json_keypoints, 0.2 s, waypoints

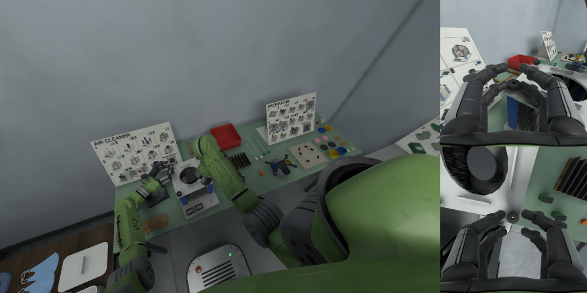R 447 -100 197, 0 0 -100, 33 -94 0, 26, tips 18 -21 146, 18 21 146, -18 21 146, -18 -21 146. L 589 82 187, 59 -80 -3, -80 -59 0, 19, tips 19 17 147, 18 -18 147, -18 -17 146, -18 18 147. Base. Head -21 52. Camera 104 -26 888, 58 -22 -79, -35 -94 0
{"right": {"points": [447.1, -99.2, 317.3, 439.6, -78.0, 197.2, 454.6, -121.2, 197.3], "thumb": [18.5, -20.8, 146.5], "index": [18.4, 21.0, 146.3], "middle": [-18.4, 21.0, 146.3], "ring": [-18.4, -20.8, 146.2]}, "left": {"points": [517.5, 178.1, 191.2, 573.0, 70.0, 187.3, 604.4, 93.1, 187.4], "thumb": [18.5, 17.2, 146.8], "index": [18.4, -17.7, 146.8], "middle": [-18.4, -17.1, 146.3], "ring": [-18.4, 17.9, 146.6]}, "base": [0.0, 0.0, 0.000], "head": [-0.360, 0.901]}

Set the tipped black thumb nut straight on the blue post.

{"right": {"points": [447.2, -98.9, 317.3, 439.6, -77.6, 197.2, 454.7, -121.0, 197.3], "thumb": [18.5, -21.0, 146.5], "index": [18.4, 20.5, 146.2], "middle": [-18.4, 21.5, 146.2], "ring": [-18.4, -21.0, 146.2]}, "left": {"points": [517.3, 178.5, 191.7, 569.7, 68.2, 187.7, 607.2, 95.8, 187.8], "thumb": [18.5, 22.7, 146.8], "index": [18.4, -22.7, 146.8], "middle": [-18.4, -15.6, 144.3], "ring": [-18.4, 15.3, 144.6]}, "head": [-0.359, 0.901]}
